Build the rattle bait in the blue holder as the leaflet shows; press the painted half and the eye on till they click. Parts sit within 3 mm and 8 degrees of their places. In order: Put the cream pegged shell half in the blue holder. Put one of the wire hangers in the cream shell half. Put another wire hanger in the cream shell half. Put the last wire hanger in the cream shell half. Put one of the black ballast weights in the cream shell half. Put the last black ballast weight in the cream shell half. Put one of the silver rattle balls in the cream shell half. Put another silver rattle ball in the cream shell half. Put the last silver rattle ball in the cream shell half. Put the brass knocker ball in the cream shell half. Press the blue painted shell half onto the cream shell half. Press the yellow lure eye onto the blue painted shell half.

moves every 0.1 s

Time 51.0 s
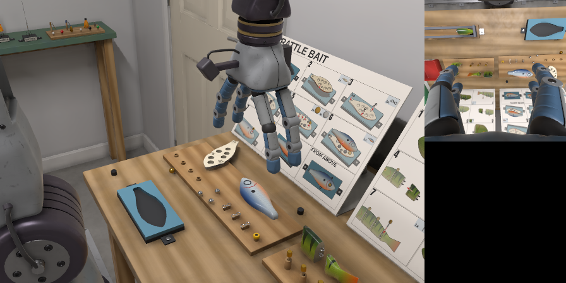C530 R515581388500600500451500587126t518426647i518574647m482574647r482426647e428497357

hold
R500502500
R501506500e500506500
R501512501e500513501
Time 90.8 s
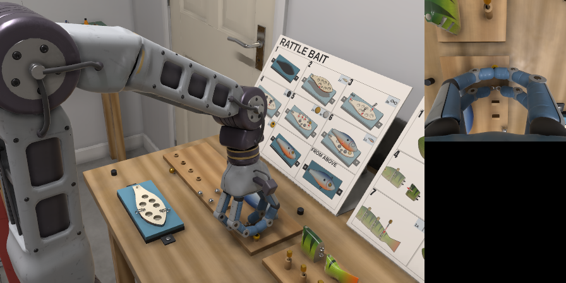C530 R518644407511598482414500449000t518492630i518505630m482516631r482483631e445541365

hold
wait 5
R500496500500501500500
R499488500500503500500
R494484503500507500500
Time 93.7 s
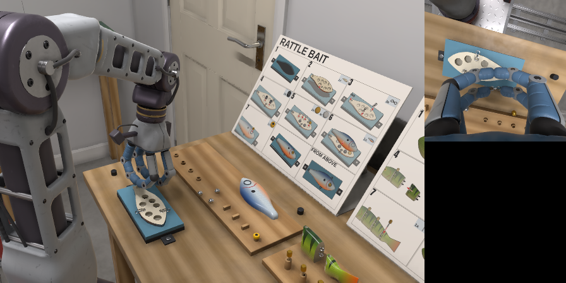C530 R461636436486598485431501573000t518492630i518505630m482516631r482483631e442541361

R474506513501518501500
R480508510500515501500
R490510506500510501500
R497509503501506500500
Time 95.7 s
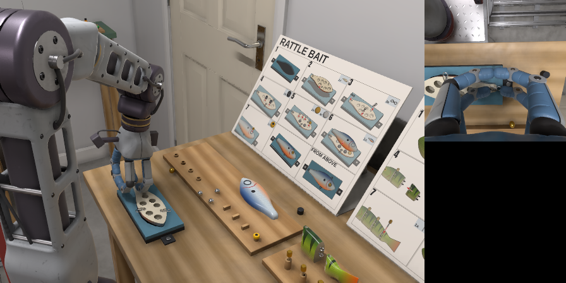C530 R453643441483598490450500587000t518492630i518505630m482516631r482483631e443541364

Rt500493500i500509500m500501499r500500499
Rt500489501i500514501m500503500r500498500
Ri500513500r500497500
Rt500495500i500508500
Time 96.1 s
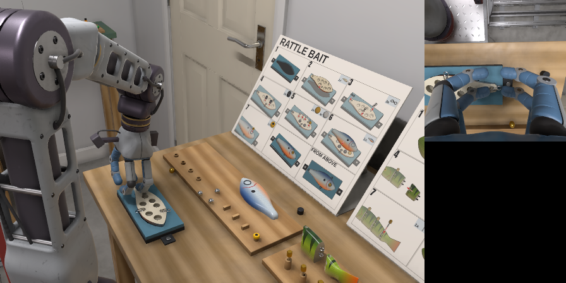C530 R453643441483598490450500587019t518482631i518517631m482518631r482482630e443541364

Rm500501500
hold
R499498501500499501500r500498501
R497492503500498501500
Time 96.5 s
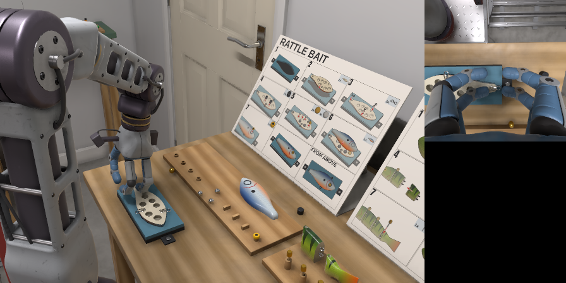C530 R452642441482598490450500586022t518481630i518519630m482519631r482480631e443541364

R494486507499497500500r500499500
R486487515499494500500r500501500
R479493523499491501500
R474498528499490502500
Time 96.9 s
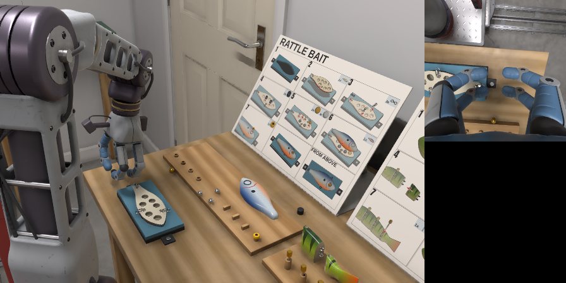C530 R445638448483598486441501581022t518481630i518519630m482519631r482481631e443541369

R473501529499490502500
R477505525500490502500
R483509519500492501500
R491511510500496501500
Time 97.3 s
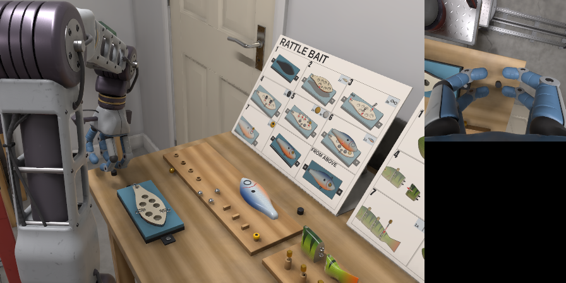C530 R436640458483597483431501572022t518481630i518519630m482519631r482481631e443543381

R496510504500498501500
R499506501
R500503500
hold
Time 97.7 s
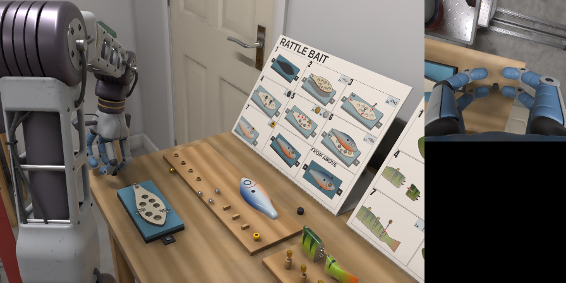C530 R436643458483597483430500571022t518481630i518519630m482519631r482481631e443543383

hold
hold
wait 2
R501505501
R501510502500499500500
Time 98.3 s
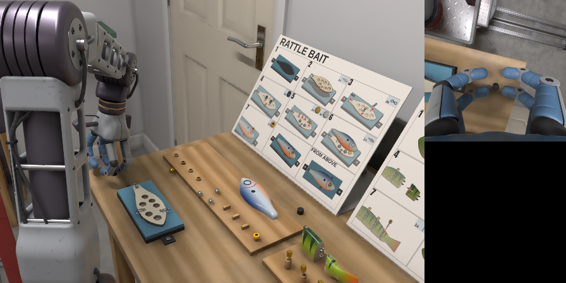C530 R436644459483597483430500571022t518481630i518519630m482519631r482481631e443543383

R501510501
R500507500
hold
hold
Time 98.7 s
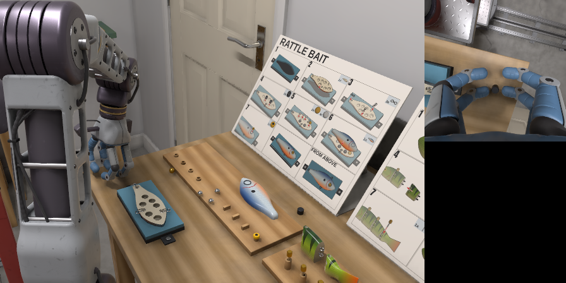C530 R436647459483597483430500571022t518481630i518519630m482519631r482481631e443544385

hold
Rt500503500i500497500m500496500r500504500
Rt500505500i500495500m500495500r500505500
Rm500495500r500505500
Rt500503500i500495500m500495500r500505500
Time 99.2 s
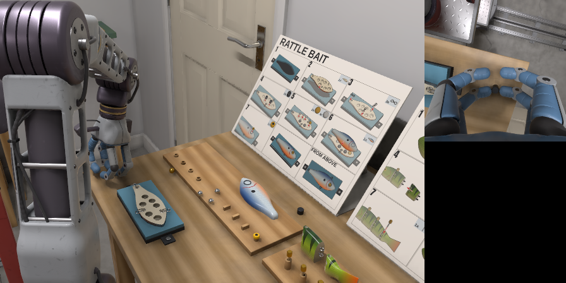C530 R436647459483597483430500571013t518485630i518515630m482514631r482486631e443544385

Rt500503500i500495500m500495500r500505500
Ri500495500m500495500r500505500
Rt500503500i500495500m500500499r500500499
Rt500504500i500495500m500500499r500500499
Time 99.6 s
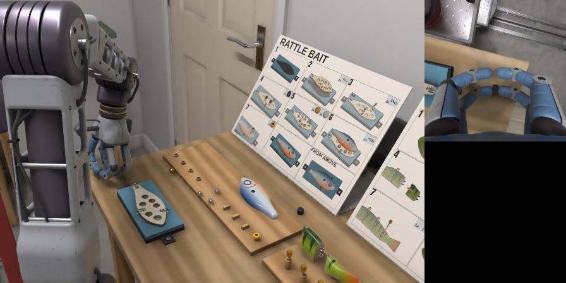C530 R436646459483597483430500571005t518489630i518509631m482513631r482487631e443544385

Rt500504500i500495500
Rt500504500i500495500
Rt500504500i500497500
Rt500504500
Rt500500499i500498498m500498499r500502499
Rt500501498i500495497m500496498r500505498
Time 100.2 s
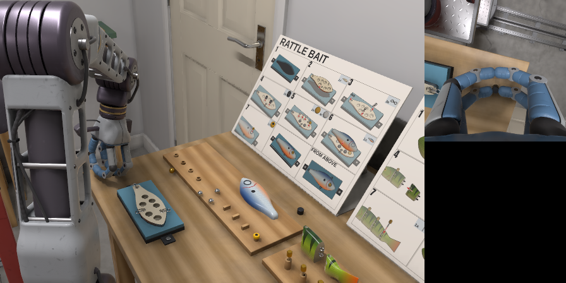C530 R436647459483597483430500571000t518493631i518506632m482513631r482487631e443544385

R500496501
R500490501t500502498i500495497m500495498r500505498
R502482497
R506475491
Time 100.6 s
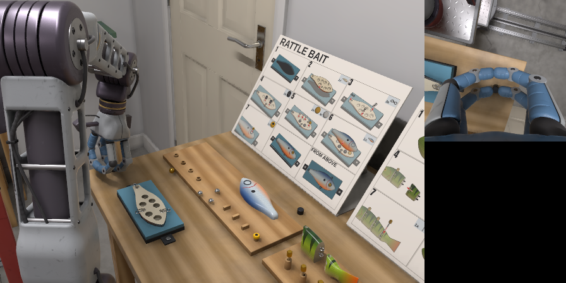C530 R436642459483597483430500571000t518492630i518505630m482512630r482488631e443543383

R513476481
R520484469
R524492461
R525497458
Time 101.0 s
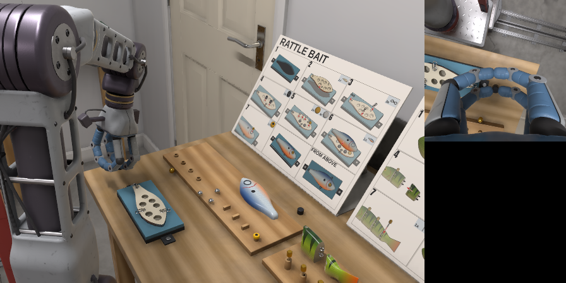C530 R444635446482597483430500571000t518492630i518505630m482512631r482488631e443541369

R525500458
R525500460
R523502464
R520506469
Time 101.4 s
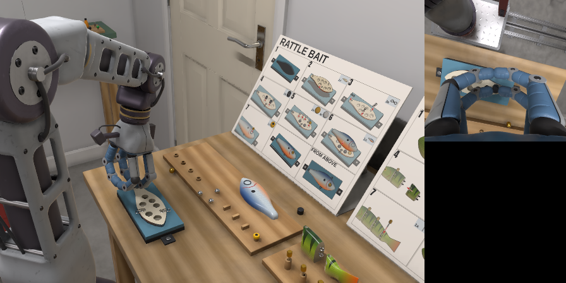C530 R455635429482597483430499571000t518492630i518505630m482512630r482488631e440542355

R514509479
R507511490
R502509497
R501505499500500499500
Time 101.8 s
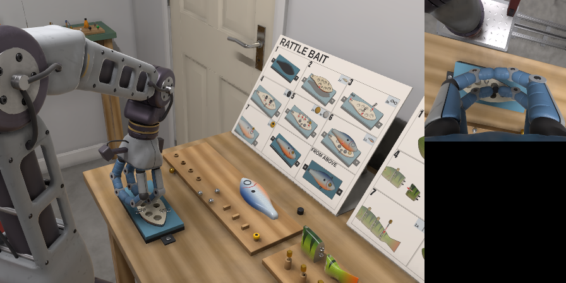C530 R459639423482597483430500571000t518492630i518505630m482512630r482488631e439542353

hold
R500501500
hold
hold
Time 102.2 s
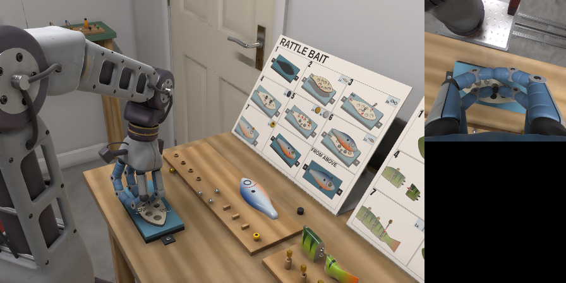C530 R459640423483597483430500571000t518492630i518505630m482512630r482488631e439542353

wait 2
R500502499
R500505499
R500505500
R500504500
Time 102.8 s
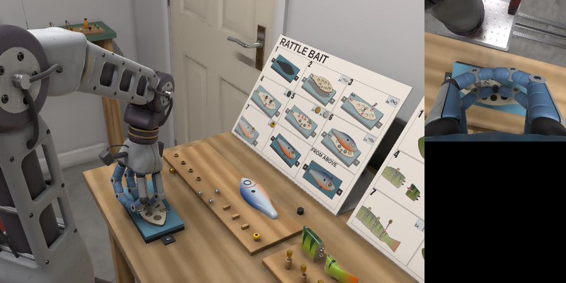C530 R459641423483597483430500571000t518492630i518505630m482512630r482488631e439542353

hold
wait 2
Rt500501499i500497498m500496498r500504498
Rt500496500i500504500m500500499r500499499
Rt500491501i500512501m500505500r500495500
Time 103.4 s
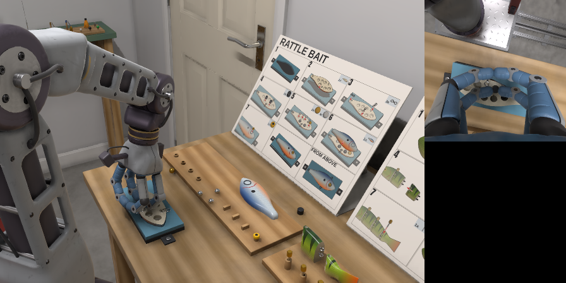C530 R459642423483597483430500571000t518490630i518506630m482512630r482488630e439542353

Rt500490501i500514501m500507500r500493500
hold
Ri500506500
hold
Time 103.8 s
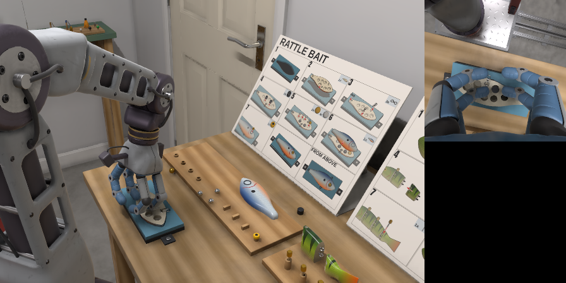C530 R459642423483597483430500571021t518481631i518519631m482519630r482481631e439542353

hold
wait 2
R502495500
R505486500
R515483500
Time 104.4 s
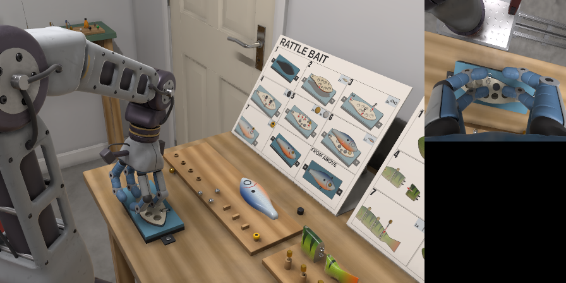C530 R460639423483597483430500571022t518481631i518519631m482519631r482481631e438542352

R530487500
R542493500
R549498499
R551500499
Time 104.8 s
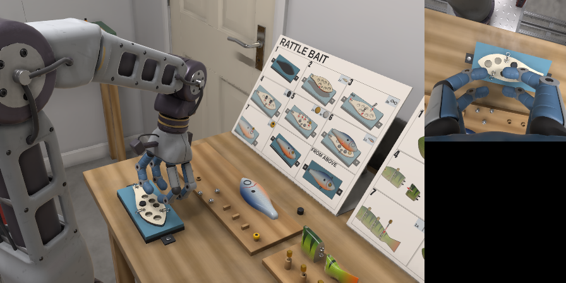C530 R477635423482597483430499571022t518481631i518519631m482519631r482481631e440541358

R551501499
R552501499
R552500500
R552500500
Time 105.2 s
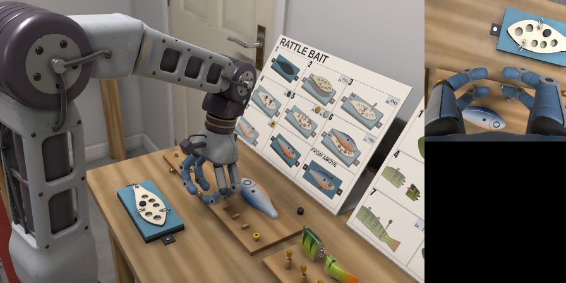C530 R499635423482597483430499571022t518481631i518519631m482519631r482481631e449542369

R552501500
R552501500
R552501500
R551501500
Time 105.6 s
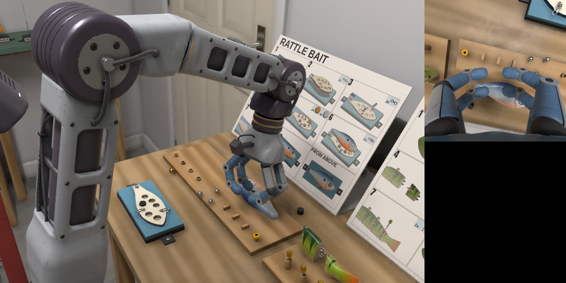C530 R522635422482597483430499571022t518481631i518519631m482519631r482481631e462544378

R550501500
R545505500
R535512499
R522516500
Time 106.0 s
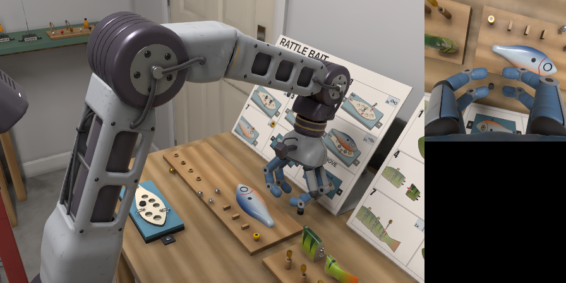C530 R541638422482597483430500571022t518481631i518519631m482519631r482481631e476549384

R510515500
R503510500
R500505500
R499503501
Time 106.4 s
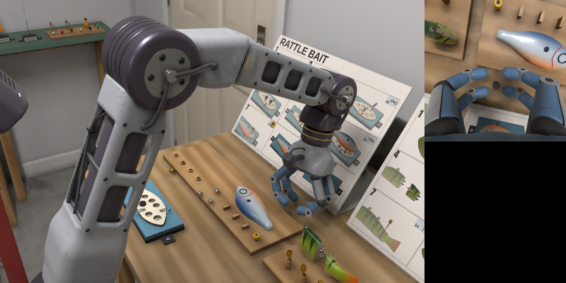C530 R543643422483597483430500571022t518481631i518519631m482519631r482481631e479550385

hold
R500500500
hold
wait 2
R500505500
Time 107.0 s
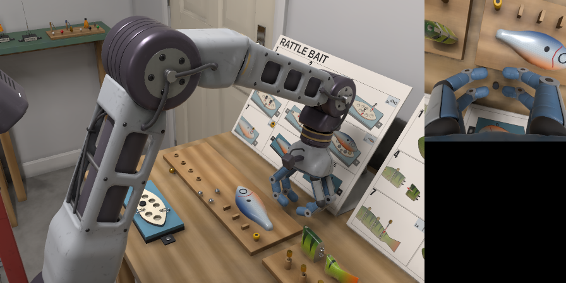C530 R543643422483597483430500571022t518481631i518519631m482519631r482481631e479550386

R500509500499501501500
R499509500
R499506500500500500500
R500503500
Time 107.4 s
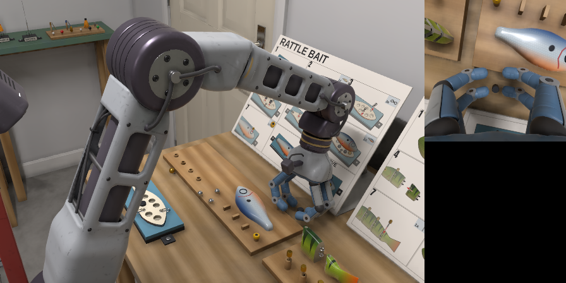C530 R543646422482597483430500572022t518481631i518519631m482519631r482481631e480551386

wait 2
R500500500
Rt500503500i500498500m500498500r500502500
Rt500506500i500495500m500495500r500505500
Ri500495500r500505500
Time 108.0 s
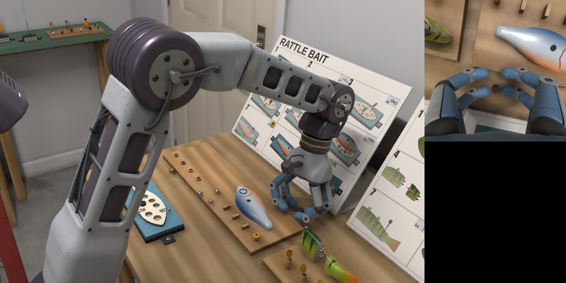C530 R543647422482597483430500572018t518484631i518518631m482518631r482482631e480551386

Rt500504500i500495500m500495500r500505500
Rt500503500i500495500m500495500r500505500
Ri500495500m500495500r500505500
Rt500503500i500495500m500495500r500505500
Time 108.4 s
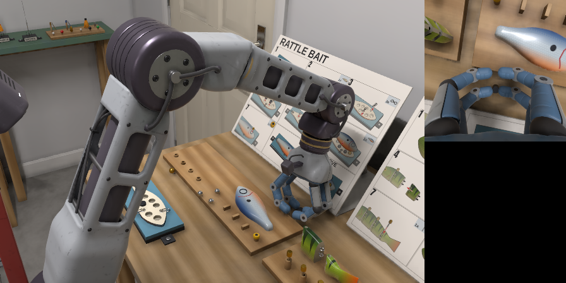C530 R543646422482597483430500572007t518489631i518512631m482513631r482487631e480551386

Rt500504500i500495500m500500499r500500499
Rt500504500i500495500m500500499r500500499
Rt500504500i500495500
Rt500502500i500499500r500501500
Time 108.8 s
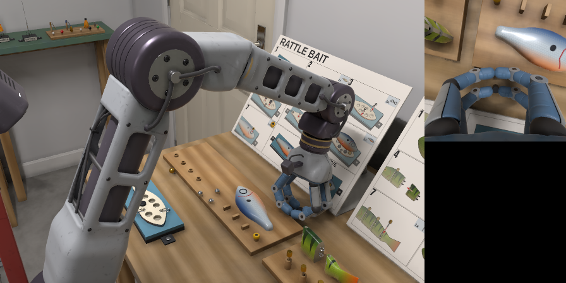C530 R543646422482597483430500572000t518493631i518506631m482513630r482488631e480551386

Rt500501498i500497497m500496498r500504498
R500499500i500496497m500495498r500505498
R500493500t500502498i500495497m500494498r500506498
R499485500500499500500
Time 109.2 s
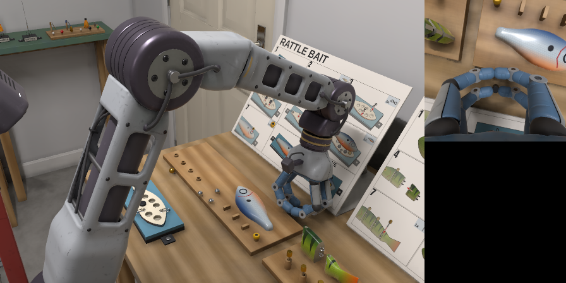C530 R543644422483597483430500571000t518493630i518505630m482512631r482488631e480551386

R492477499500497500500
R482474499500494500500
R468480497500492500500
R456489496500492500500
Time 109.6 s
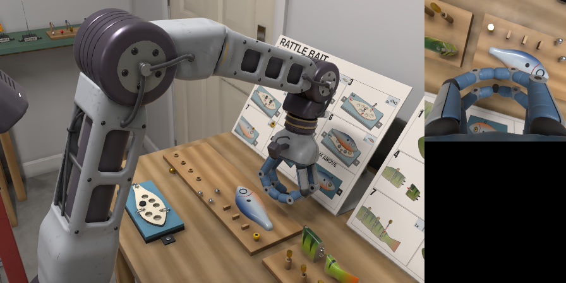C530 R533635421485597481424500565000t518493630i518505630m482512631r482488631e471547382

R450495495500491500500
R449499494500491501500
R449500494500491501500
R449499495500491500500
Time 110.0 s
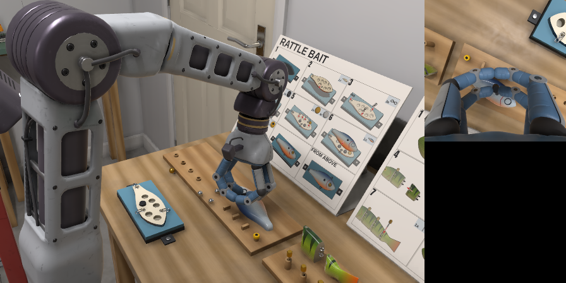C530 R511635419488597479415501553000t518493630i518505630m482512631r482488631e455542373

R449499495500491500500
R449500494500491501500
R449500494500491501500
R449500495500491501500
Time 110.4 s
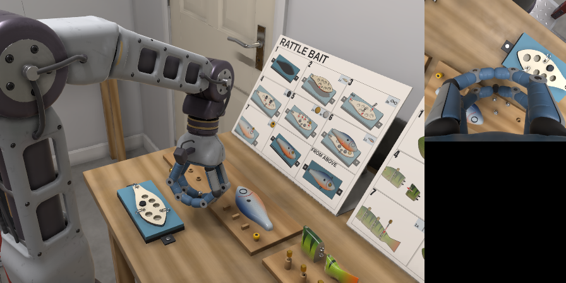C530 R488635416491597478409501541000t518493630i518505630m482512631r482488631e441541361

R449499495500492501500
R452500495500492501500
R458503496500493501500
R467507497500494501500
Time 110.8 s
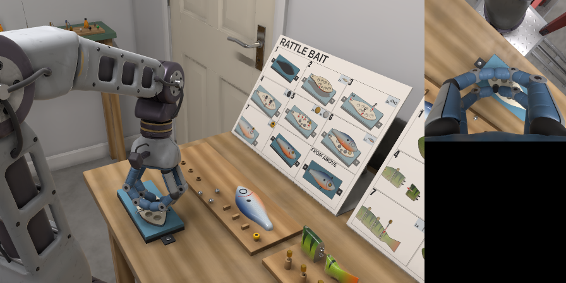C530 R469636414494597477405501530000t518493630i518505630m482512631r482488631e436542349

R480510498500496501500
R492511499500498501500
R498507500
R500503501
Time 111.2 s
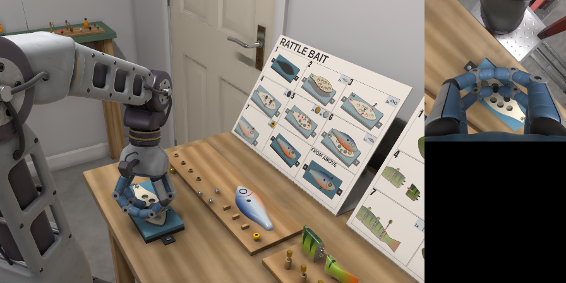C530 R465639414494597476404500527000t518493630i518505630m482512631r482488631e436543347

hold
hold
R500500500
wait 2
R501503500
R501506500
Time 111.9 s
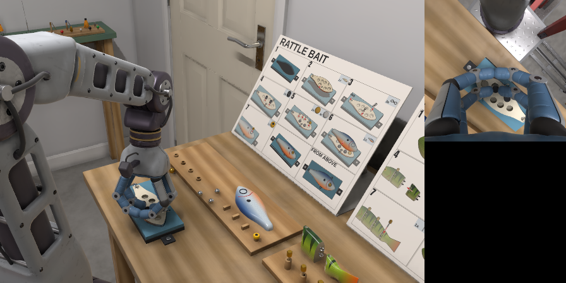C530 R465640414494597476404500527000t518493630i518505630m482512631r482488631e437542348

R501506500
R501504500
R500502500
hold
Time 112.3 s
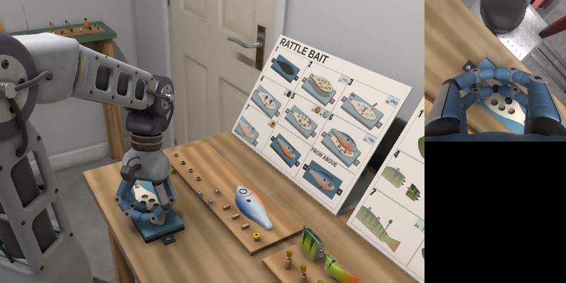C530 R466642414494597476404500527000t518493630i518505630m482512631r482488631e437542349

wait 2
Rt500501499i500498498m500496497r500504497
Rt500496500i500504500m500500499r500500499
Rt500491501i500510500m500504499r500496499
Rt500490502i500512501m500506500r500494500
Rt500493500r500494500
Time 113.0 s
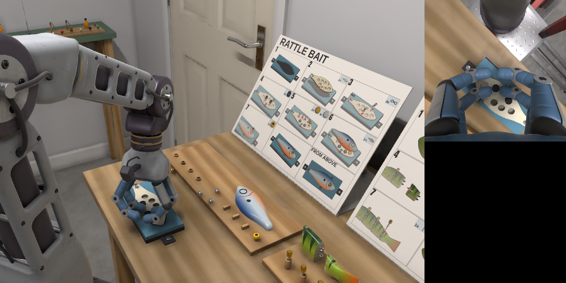C530 R466642414494597476404500527011t518485631i518513630m482515630r482485630e437542349

hold
Rm500501500
hold
R501496501
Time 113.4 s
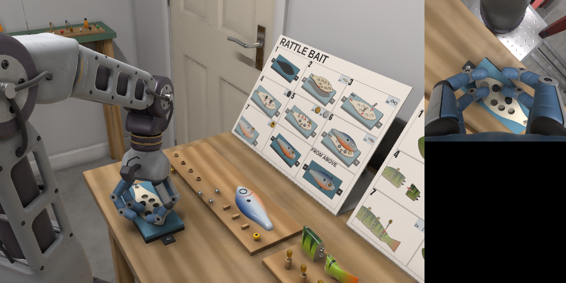C530 R466642414494597476404500527020t518482630i518518631m482518631r482482631e437542349

R504488502500499500500
R512485504499497500500
R524487508498494501500
R534492513497492501500
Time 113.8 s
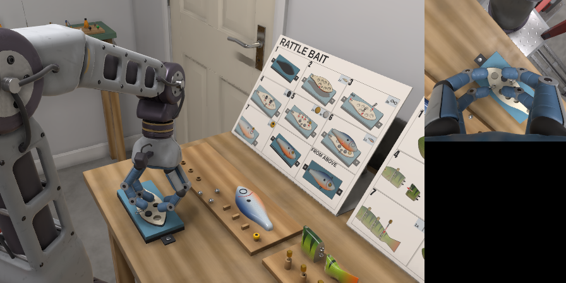C530 R473636416494596474402500521020t518482630i518518631m482518631r482482631e437542352

R541497515496491500500
R543500516496491500500
R542502515497491500500
R538504514497492500500
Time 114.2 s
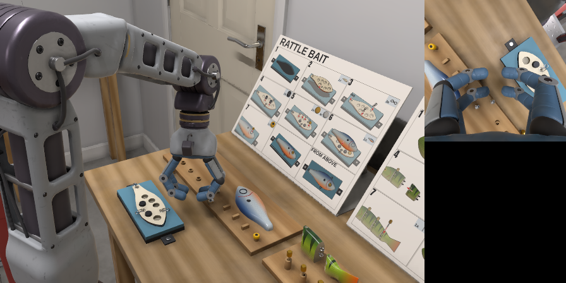C530 R491636423497595469400499508020t518482630i518518631m482518631r482482631e445541367

R531507511497493500500
R520510507498494499500
R509511503
R503509501
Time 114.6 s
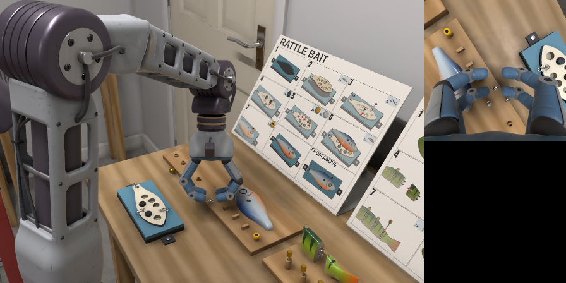C530 R499640426499594466400500501020t518482630i518518631m482518631r482482631e451542375

R500506501
hold
R500501500500499500500
R500500500
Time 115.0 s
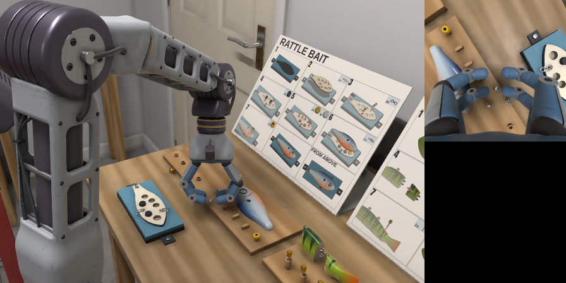C530 R499641426500594466400500501020t518482630i518518631m482518631r482482631e451542376

hold
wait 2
R500504500
R499509501500501500500
R499509501
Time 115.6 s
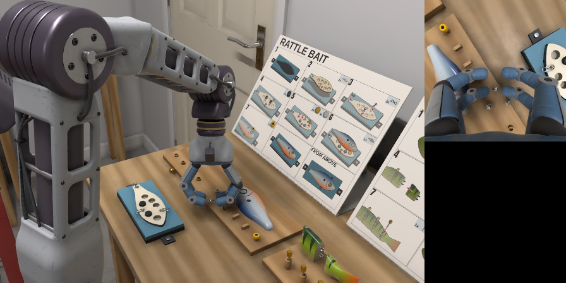C530 R499643426500594466400500501020t518482630i518518631m482518631r482482631e452543377

R500506500
R500504500
hold
R500500500
hold
Rt500502500i500498500m500498500r500501500
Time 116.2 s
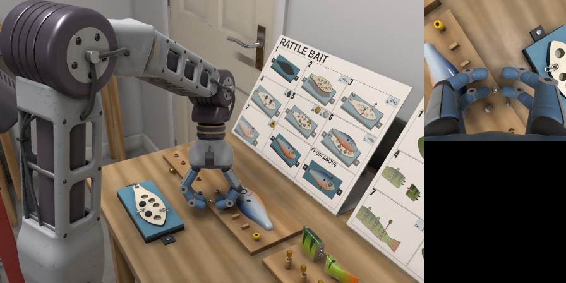C530 R499645426499594466400500501020t518482630i518518631m482518631r482482630e452543377

Rt500506500i500495500m500495500r500505500
Ri500495500
Ri500495500m500495500r500505500
Rt500503500i500495499m500500499r500505500
